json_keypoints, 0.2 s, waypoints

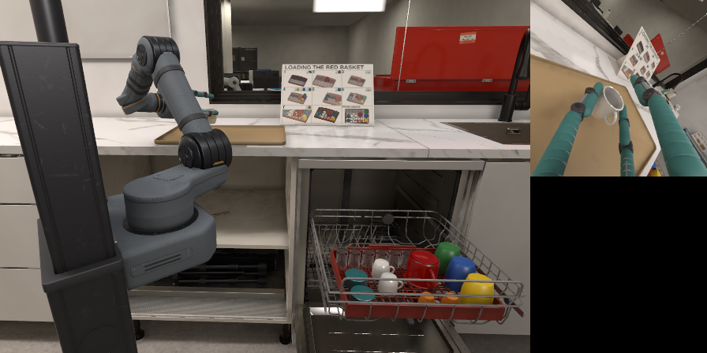R 425 497 813, 97 18 -14, 14 2 99, 62. Base. Camera -113 -624 958, 55 77 -33, 81 -58 0
{"arm": {"points": [308.1, 475.3, 829.9, 419.2, 496.1, 772.5, 430.6, 497.7, 853.3]}, "base": [0.0, 0.0, 0.000]}

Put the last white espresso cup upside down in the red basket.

{"arm": {"points": [304.7, 469.2, 834.6, 417.4, 491.0, 793.7, 424.9, 489.1, 835.2]}}
